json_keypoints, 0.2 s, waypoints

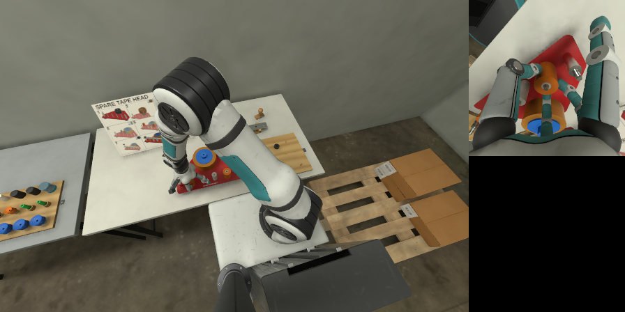R 369 302 947, -1 0 -100, 100 -2 -1, 35, tips 0 -27 147, 95 -31 143, 15 20 147, -15 20 146, -90 -29 145. Base. Head -15 61. Camera 5 172 1776, 47 -13 -87, -26 -97 0
{"arm": {"points": [370.0, 302.1, 1066.6, 341.6, 302.7, 946.8, 396.8, 301.8, 946.4], "thumb": [0.0, -27.0, 146.8], "index": [95.3, -30.9, 142.8], "middle": [14.7, 19.9, 146.8], "ring": [-14.9, 20.2, 146.0], "little": [-89.6, -29.2, 145.0]}, "base": [0.0, 0.0, 0.000], "head": [-0.262, 1.063]}

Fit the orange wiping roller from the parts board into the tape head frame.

{"arm": {"points": [369.8, 302.7, 1066.1, 340.6, 303.2, 946.3, 397.5, 302.3, 945.9], "thumb": [0.0, -27.5, 146.7], "index": [95.5, -31.1, 142.5], "middle": [15.5, 20.6, 146.7], "ring": [-15.7, 20.8, 145.9], "little": [-89.2, -29.1, 145.2]}, "base": [0.0, 0.1, 0.000]}
